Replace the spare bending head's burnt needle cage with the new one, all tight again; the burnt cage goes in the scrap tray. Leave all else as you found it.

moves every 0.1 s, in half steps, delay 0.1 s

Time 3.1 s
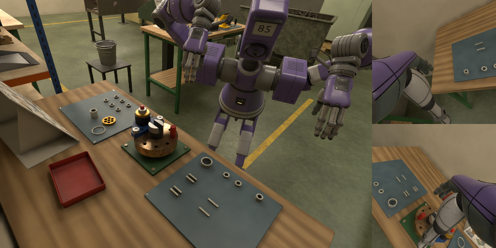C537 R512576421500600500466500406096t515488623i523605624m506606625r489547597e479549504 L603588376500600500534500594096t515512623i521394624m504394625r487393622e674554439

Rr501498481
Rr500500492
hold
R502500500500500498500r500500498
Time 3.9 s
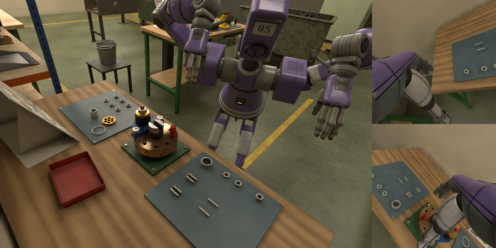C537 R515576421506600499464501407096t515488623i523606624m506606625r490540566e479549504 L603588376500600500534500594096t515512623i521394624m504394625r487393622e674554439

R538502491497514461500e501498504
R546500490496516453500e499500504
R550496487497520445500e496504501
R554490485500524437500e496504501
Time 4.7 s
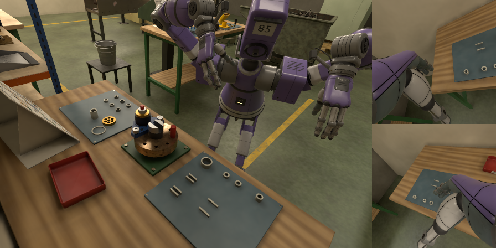C537 R538571414575565485450539423096t515488623i523606624m506606625r490540566e478550505 L603588376500600500534500594096t515512623i521394624m504394625r487393622e674553439

R535444468519546402500e493506505
R521438466526548397500e493506505
R503434460531550389500e493508505
R482434455536552382500e493508505
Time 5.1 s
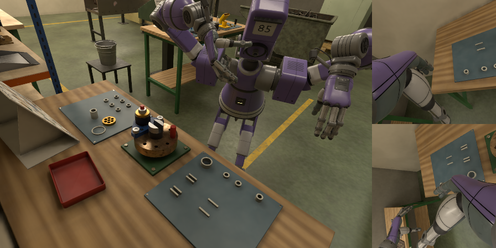C537 R545556406592504460473581447096t515488623i523606624m506606625r490540566e478551506 L603588376500600500534500594096t515512623i521394624m504394625r487393622e674553439

R462440452541550380500
R440446449546552373500
R420460449546552367500
R406476453546550367500
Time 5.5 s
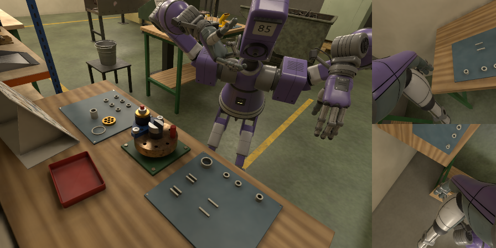C537 R533542394547455424540588473096t515488623i523606624m506606625r490540566e476552506 L603588376500600500534500594096t515512623i521394624m504394625r487393622e674553439

R393498457547548365500
R380516461546550357500
R377536471540552356500
R373550483534556355500e495506505
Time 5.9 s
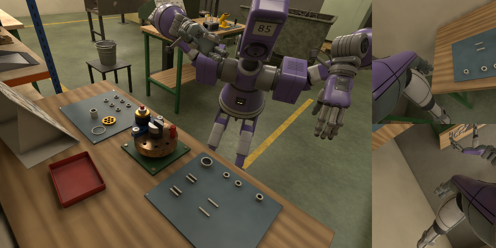C537 R507543385474475407592524468096t515488623i523606624m506606625r490540566e475554508 L603588376500600500534500594096t515512623i521394624m504394625r487393622e674553439

R371548497525562360500e505494509
R379530516515568375500
R390518534509570390500
R405520548508572400500
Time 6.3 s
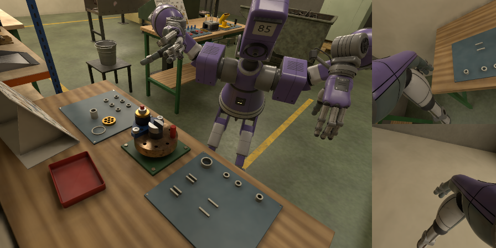C537 R479554387439536430553452429096t515488623i523606624m506606625r490540566e475553509 L603588376500600500534500594096t515512623i521394624m504394625r487393622e674553439

R423528558506572408500e525474511
R439544560506574410500e526474504
R457560551503574416500e518482484
R471572536504574426500e509490465
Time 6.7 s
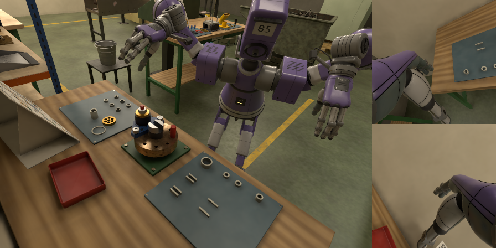C537 R464564400451579463474446420096t515488623i523606624m506606625r490540566e479549511 L603588376500600500534500594096t515512623i521394624m504394625r487393622e674554439

R480578530505576434500e504496454
R490572527503572446500e502500454
R498568530504570456500e502502456
R502558531505564464500e503502460
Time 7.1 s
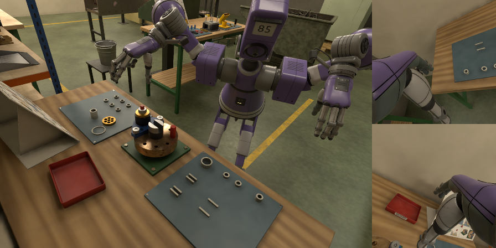C537 R461581407479596484418473450096t515488623i523606624m506606625r490540566e480548504 L603588376500600500534500594096t515512623i521394624m504394625r487393622e674554439

R506550531506560471500e503504462
R508540529507554477500e503504466
R508532527508546483500e500504470
R509526523508540489500e502504474
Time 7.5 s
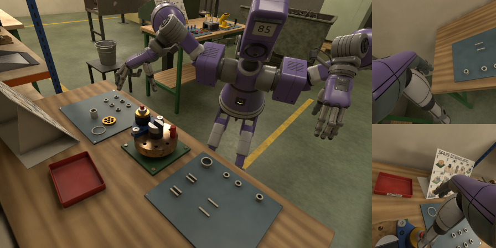C537 R463591415494600494401494489096t515488623i523606624m506606625r490540566e480549496 L603588376500600500534500594096t515512623i521394624m504394625r487393622e674554439

R509520519507532491500e501504478
R508514517507526493500e500504484
R504510513505518497500e500504488
R503508506502510498500
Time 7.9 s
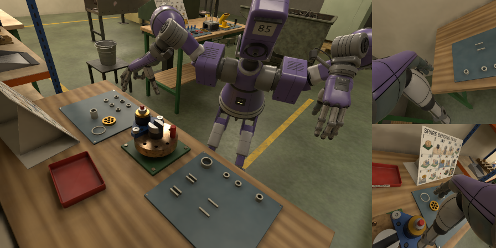C537 R465595419500600499401500512096t515488623i523606624m506606625r490540566e480550492 L603588376500600500534500594096t515512623i521394624m504394625r487393622e674553439

R502504502502504498500
hold
hold
R500502500500502500500t500504501i500493501m500496500
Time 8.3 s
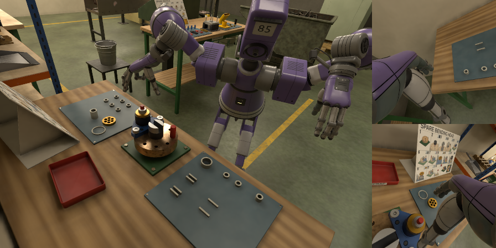C537 R466596420500600500401500515096t515488623i523606624m506606625r490540566e480551491 L603588376500600500534500594096t515512623i521394624m504394625r487393622e674554439

R500504500500504500500t500509501i500487501m500491500
R500506500500506500500t500511501i501486501m500488500
R500508500500508500500t500513500i501488500m500488500
R498510500500510500500t500512500i500489500m500488500
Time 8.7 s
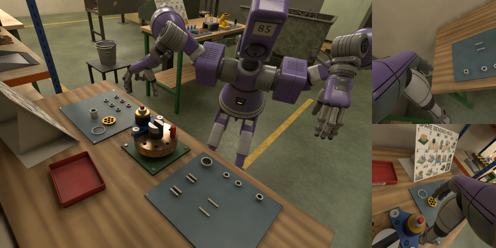C537 R466597420500600500402500518081t515498624i524591626m506596625r490540566e481551490 L603588376500600500534500594096t515512623i521394624m504394625r487393622e674554439

R498510500500512500500t500512500i500489500m500488500
R500512500500514500500t500513500i500489500m500488500
R500516500500516502500t500512500i500495500m500488500
R500516500500516502500t500503500i500495500m500495500
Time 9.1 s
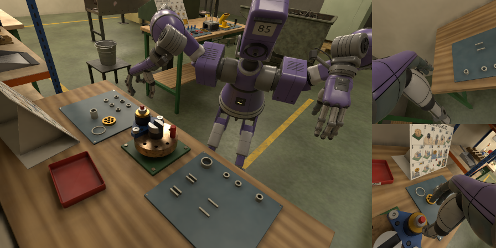C537 R465599420500600500404500527051t515514624i524577626m506581625r490540566e481551488 L603588376500600500534500594096t515512623i521394624m504394625r487393622e674554439

R500516500500516500500t500502500m500496500
R500514500500516500500t500501500
R500516500500516500500t501515498i499493499m500492498r500500498
R500514500500514500500t500501500i500499500m500499500r500500501
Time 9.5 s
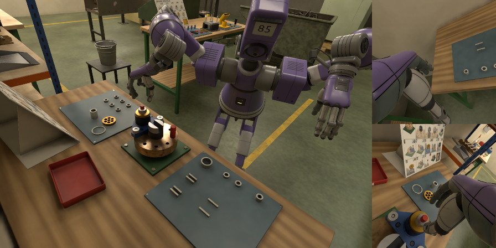C537 R465602420499600500408500538042t515518624i524574626m506575625r490540566e482551485 L603588376500600500534500594096t515512623i521394624m504394625r487393622e674554439

R500514500500514500500t500499500i500501500r500500501
R500514500500514500500r500500501
R500512500500512500500i500502500
R500508500500508500500
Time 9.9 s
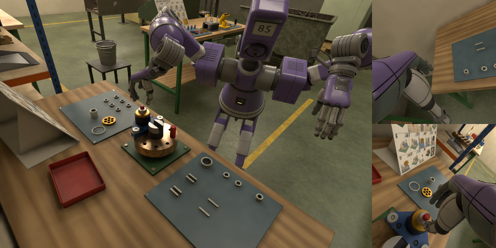C537 R465605420500600500412500548039t515520624i524574625m506574625r490540566e482552483 L603588376500600500534500594096t515512623i521394624m504394625r487393622e674554439

R500506500500506500500
R500506500500506498500
hold
R500502500500502500500
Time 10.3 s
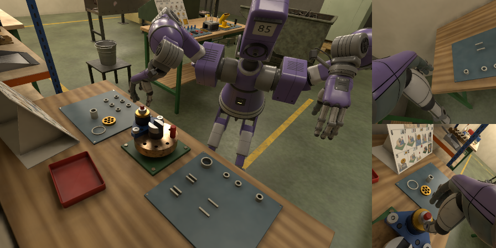C537 R465607420500600500415500552040t515519624i524574625m506574625r490540566e483552481 L603588376500600500534500594096t515512623i521394624m504394625r487393622e674554439

hold
hold
R502506502
R503514505
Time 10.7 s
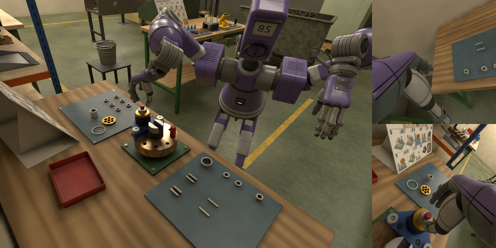C537 R465607420500600500415500552040t515519624i524574625m506574625r490540566e483552481 L603588376500600500534500594096t515512623i521394624m504394625r487393622e674554439

R501524504
R500530502
R500532500
R500528500
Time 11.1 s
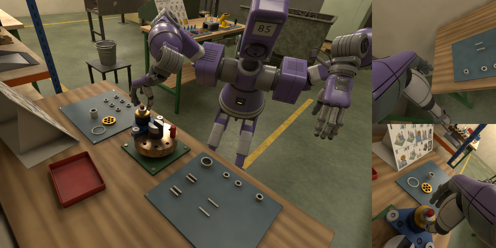C537 R466612420500600500415500552040t515519624i524574625m506574625r490540566e481554481 L603588376500600500534500594096t515512623i521394624m504394625r487393622e674554439

R500518500
hold
hold
Rt500503500i500497500m500497500
Rt500505500i500495500m500495500
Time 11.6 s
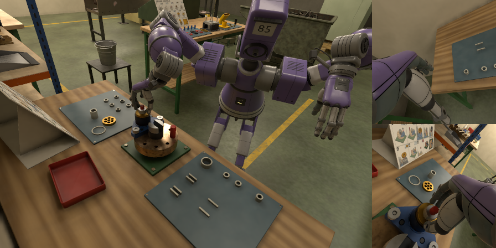C537 R466615420500600500415500552040t515520624i524574625m506574625r490540566e481555481 L603588376500600500534500594096t515512623i521394624m504394625r487393622e674554439

Ri500495500m500495500
Rt500504500i500495500m500495500
Rt500503500i500495500m500495500
Rt500503500i500495500m500495500
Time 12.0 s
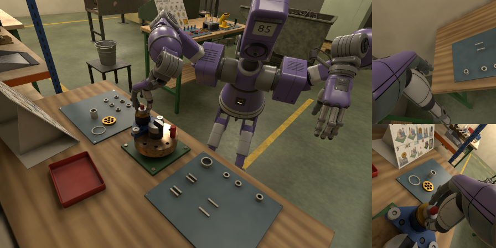C537 R466615420500600500415500552029t515525624i524569626m506568625r490540566e481555481 L603588376500600500534500594096t515512623i521394624m504394625r487393622e674554439

Rt500499500i500499500m500499500
Rt501513497i499493498m500494498r500500499
Rt502526491i498487495m500488494r500500497
Rt503535485i497481493m499483492
Rt503534486r500500497
Ri498481494r500500497
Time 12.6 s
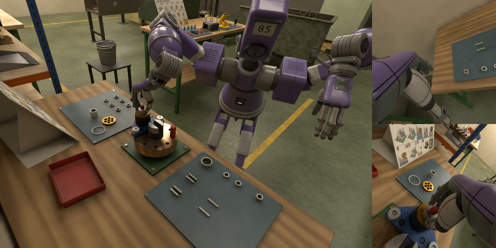C537 R466615420500600500415500552023t515527624i524567625m506565625r490540564e481555481 L603588376500600500534500594096t515512623i521394624m504394625r487393622e674554439

R500498500500498500500m500483493
R500498500500484500500r500500497
R500500500500470500500
R500500500500462500500r500501497
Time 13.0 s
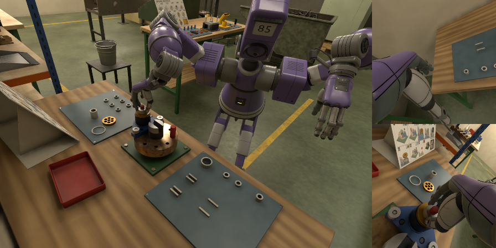C537 R466615420500600500413500549023t516528624i525566625m505565625r490540561e480555481 L603588376500600500534500594096t515512623i521394624m504394625r487393622e674554439

R498500500500462500500
R498500498500460500500
R498500498500460500500t496534486i497480493m501487494r500501498
R498500498500460500500
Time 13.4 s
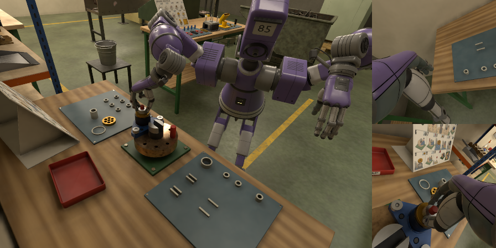C537 R466615421500600500403500524022t522528624i525567626m505562625r490541558e477555488 L603588376500600500534500594096t515512623i521394624m504394625r487393622e674554439

R499500496498460500500
R499500496498460500500t492533486r500501499
R499500494498460500500e477520535
R499500494500460500500
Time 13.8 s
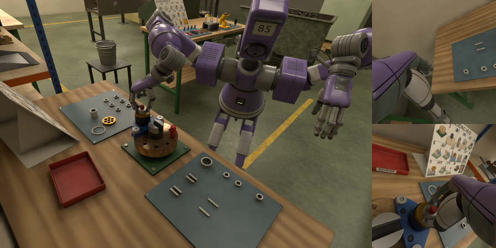C537 R465615421500600500400500496022t522528624i524567626m505562625r490542556e474557495 L603588376500600500534500594096t515512623i521394624m504394625r487393622e674554439

R501500494498462500500
R501500496498474500500
Rt499530488i496483494
Rt501523493i497487496m500488495
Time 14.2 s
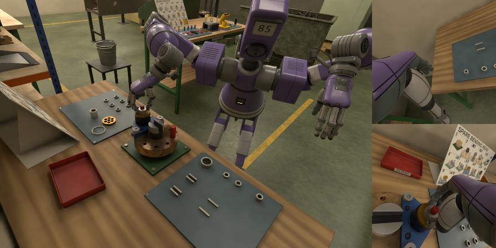C537 R466615420499600500404499472023t512528623i525566625m506565625r490543555e470561501 L603588376500600500534500594096t515512623i521394624m504394625r487393622e674553439

Rt502523493
Rt503523492
R500500502t504524492
R499500504
hold
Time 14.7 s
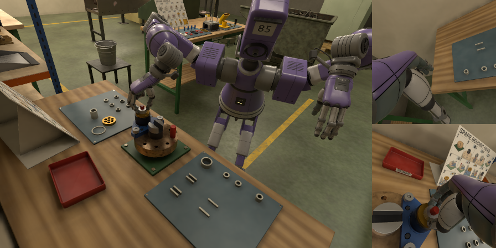C537 R465615420500600500404500472023t512527624i525566625m506565625r490543555e470561501 L603588376500600500534500594096t515512623i521394624m504394625r487393622e674553439

Rt505526491i497486495m499487495
Rt505529489i496484495m499486494
Rt506532487i496482494m499484493
Rt506534486i496481493m500483493
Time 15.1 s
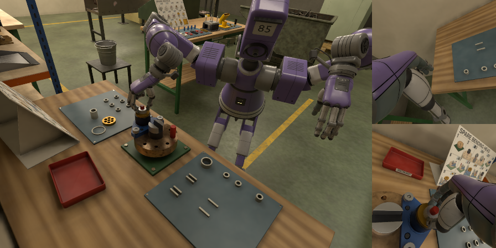C537 R465615420500600500404500471023t513527624i524566625m506565625r490543555e470561501 L603588376500600500534500594096t515512623i521394624m504394625r487393622e674553439

R499500504502476500500t505530489i497483494m500486494
R500500502502434500500t505526491i497484495m500487495
R500500502500402498500t503524492i497486496m500489496
R500500502500388498500t503523493m500490496
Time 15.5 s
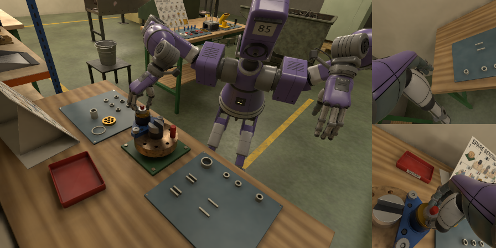C537 R465615421500600501417500444023t515527624i524567626m506565625r490543555e468564506 L603588376500600500534500594096t515512623i521394624m504394625r487393622e674553439

R502500500500388500500t501521493
R502500500498388500500t501520494
R502500500498392498500t501519494i498486496m500491497
R502500500500392498500
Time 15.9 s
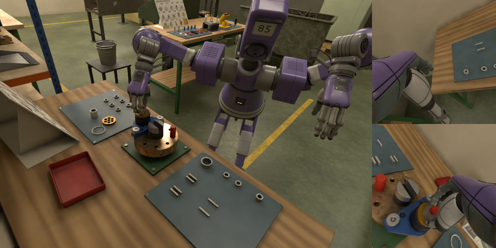C537 R465615420500600500483500402024t515528624i523568626m506565625r490543555e462579517 L603588376500600500534500594096t515512623i521394624m504394625r487393622e674553439

R502500500500392500500t501518495
R504500501500388500500
R504500501500402498500t501511497i499492498m500494498
R504500501500436498500t501502500i500499500m500499500
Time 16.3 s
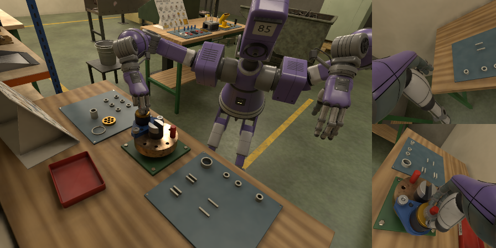C537 R465615420500600500557500418024t514527624i524567626m506565625r490543555e461580511 L603588376500600500534500594096t515512623i521394624m504394625r487393622e674553439

R504500503500488500500t501500500i500501500m500501500
R501500504500550500500t501499500i500502500m500502500e495518540
R501500504502594500500i500503500m500502500
R500500502500608500500t500498500i500503500m500502500
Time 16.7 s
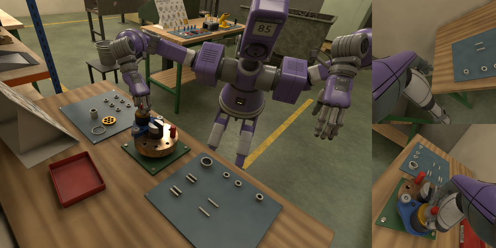C537 R465615420500600500551500414028t515525624i524569626m505569626r490543555e461580509 L603588376500600500534500594096t515512623i521394624m504394625r487393622e674553439

R500500498498608500500t500496500i500504500m500503500r500499503
R502500498498606500500i500502500m501503499r500499505
R502498498498606500500t500498500i500500499r500499506
R500498498500608500500m501500500r500499506
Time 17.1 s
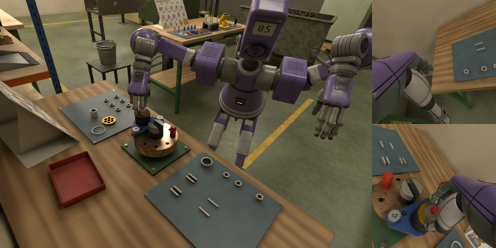C537 R465615420500600500475500403035t515522624i524573626m506572625r490542559e461580517 L603588376500600500534500594096t515512623i521394624m504394625r487393622e674554439

R500500500500612500500r500499505
R500500500500614502500r500499504
R500500500502616502500
R500498498502614502500
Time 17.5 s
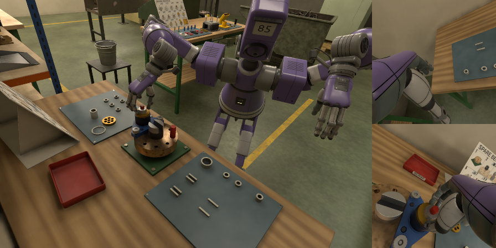C537 R465615421500600500412500452035t515522624i524572625m507572626r490541565e467565509 L603588376500600500534500594096t515512623i521394624m504394625r487393622e674553439

R500500498500614502500t500502500i500499501m500497500e553452396
R500500498500614500500t500505500i500496501m500494500
R502500498502608500500e537496406
R502500498502566500500t500499500i500493500m500494500
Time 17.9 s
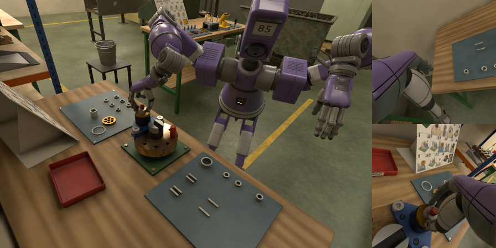C537 R465615420500600499405500532030t515524625i524570626m507568626r490540566e478554489 L603588376500600500534500594096t515512623i521394624m504394625r487393622e674553439

R500502500502520500500t501499500i500493500m500494500e496514483
R500500502500498500500i500495500m500499500
R502502500500492500500t501509499i499496499m499496498r500500499
R502500498500458500500t501518496i499494497m499494497r500500497
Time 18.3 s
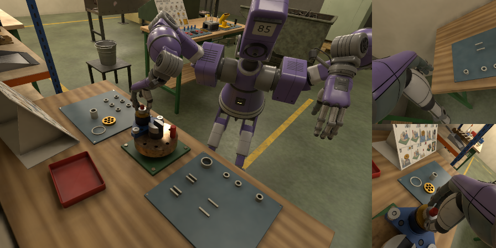C537 R465615420499600500412500548028t515522625i524565626m507565626r490540566e479556482 L603588376500600500534500594096t515512623i521394624m504394625r487393622e674554439

R502500500500416498500t501521494i498491496m499491496
R500500502500392498500t500516496m500492497r500500497
R500500500500392500500t500517495i498489497m500491496r500500497
R500500500500392500500t499519495i499488497m500490496
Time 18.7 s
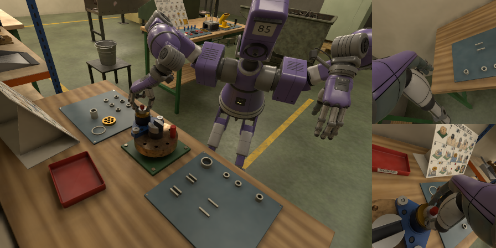C537 R465615420500600500400500490024t516526624i524566625m506565625r490540562e474558494 L603588376500600500534500594096t515512623i521394624m504394625r487393622e674554439

R502500502500390500500r500500497
R502500502500390500500
R502500502500390500500r500501497
R500500502500392498500e474576543
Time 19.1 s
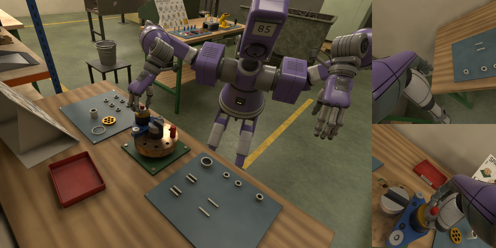C537 R465615420499600501438500422024t515527624i525566626m506565626r490541559e464571511 L603588376500600500534500594096t515512623i521394624m504394625r487393622e674554439

R500500502500394498500
R500500502500394498500t501518495r500501498
R500500502500394498500
R500500502500392498500
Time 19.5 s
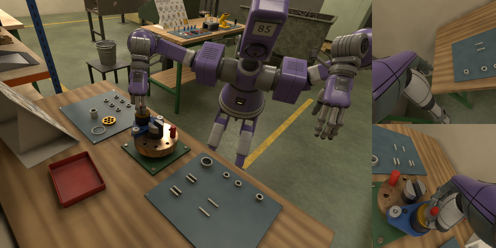C537 R465615420499600500511500401024t514527624i525566626m506566626r490542556e461582517 L603588376500600500534500594096t515512623i521394624m504394625r487393622e674554439

R500500502500394498500t501516495i498489496m500490496r500501500
R500500502500416498500t500507499i499495499m500495499
R500500502500454498500t500499500i500501500m499500500r500500501
R500500502500516498500m500501500r500499500
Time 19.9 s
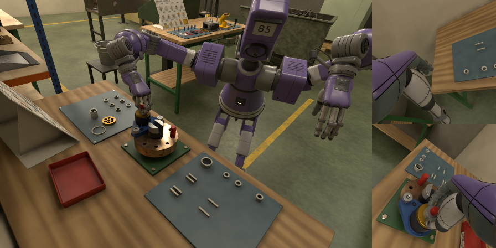C537 R465615420500600499569500428025t514526624i525566626m506566626r490543556e461580507 L603588376500600500534500594096t515512623i521394624m504394625r487393622e674554439

R500500502502574500500t500499500i500502500m500502500
R500500502502602500500t500498500i500502500m500502500e498518562
R500500502500608500500t500496500i500504500m500503499
R500500500498606500500i499505500m500504499r500499504
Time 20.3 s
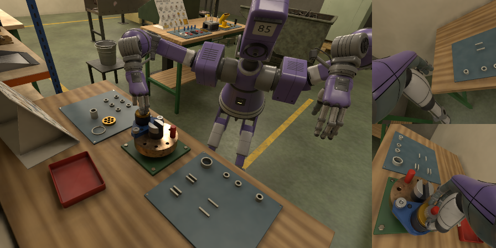C537 R465615420500600501525501403031t514524624i525569626m506570626r490542556e461582514 L603588376500600500534500594096t515512623i521394624m504394625r487393622e674554439

R502498498498606500500t501498500i499503499r500499505
R502498498498608500500m500501500r500499505
R500498498500610500500i500499500r500499506e519438464
R500500500500612500500
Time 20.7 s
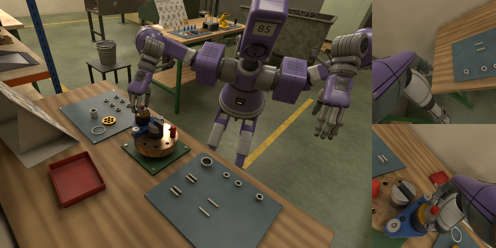C537 R465615420500600500450500414036t515521624i524573625m506573625r490541561e462577516 L603588376500600500534500594096t515512623i521394624m504394625r487393622e674554439

R500502500500612500500r500500504
R500500500502616502500
R500500498502616500500
R500500498502616500500t500505500i500494500m500495500
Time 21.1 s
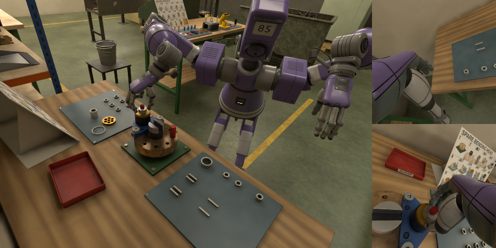C537 R465615420500600500402500478036t515521624i524572626m506572625r490540566e470561502 L603588376500600500534500594096t515512623i521394624m504394625r487393622e674553439

R500502500502614500500
R502500500502596500500t500505500i500494500m500495500
R502500498t501500500i500493500m500495500
R500500500500508500500t501499500i500498500m500495500
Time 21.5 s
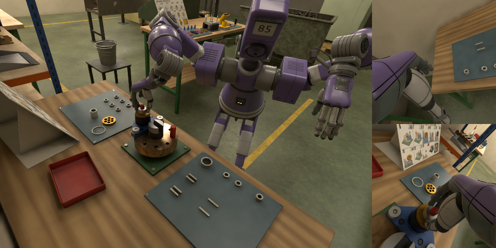C537 R465615420500600500413500549028t514524625i524567626m506567625r490540566e480554483 L603588376500600500534500594096t515512623i521394624m504394625r487393622e674553439

Rt501503499i499497499m500499499
R502500500500480500500t501513497i499494498m500497498r500500498
R502502498502440500500t501521495i498491497m500495497r500500497e474510545
R500500500500406500500t501522494i498488497m500492497
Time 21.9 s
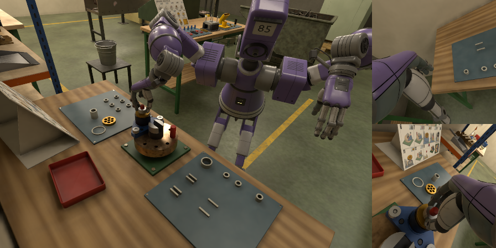C537 R465615420500600500408500539025t515525624i524565626m506565625r490540565e480554483 L603588376500600500534500594096t515512623i521394624m504394625r487393622e674553439

R500500502500392498500i498488496r500500497
R500500500500388500500r500500497
R500500500500390500500
R502500502500390498500r500500497
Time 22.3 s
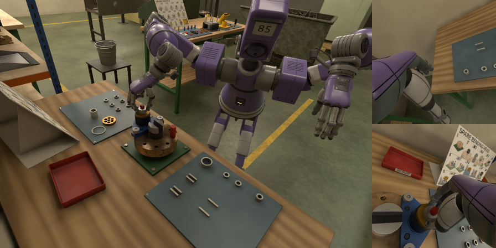C537 R465615420499600500407500463024t515526624i524565626m506565625r490541561e470560500 L603588376500600500534500594096t515512623i521394624m504394625r487393622e674554439

R502500502500388498500
R502500500498390500500
R500500500498392500500t500518495m500491497r500501498
R500500502500394498500
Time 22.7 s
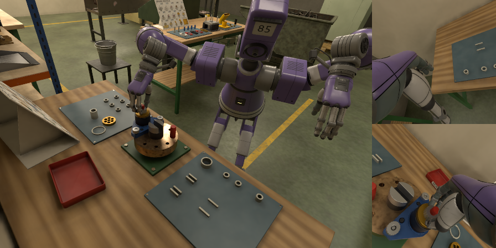C537 R465615420499600500462500408024t515527624i524566626m506566625r490541559e463576515 L603588376500600500534500594096t515512623i521394624m504394625r487393622e674554439

R500500502500396498500
R500500502500394498500i498487496r500501498
R500500502500392498500
R502500502500398498500t501513497i499491498m500493498r500501499
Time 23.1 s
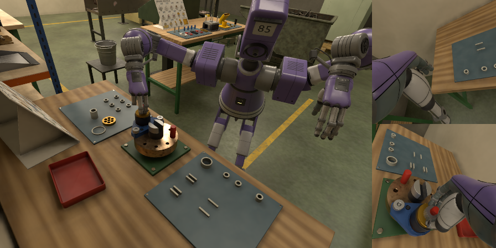C537 R465615420499600500537500407024t514527624i524566626m506566625r490542556e461581515 L603588376500600500534500594096t515512623i521394624m504394625r487393622e674554439

R502500500500432498500t500504499i500497499m500498499r500500501
R502500502500466500500t500499500i500501500m500501500r500499501
R500500502502488500500t500499500i500502500r500499501
Rt500498500i499502500m500502500
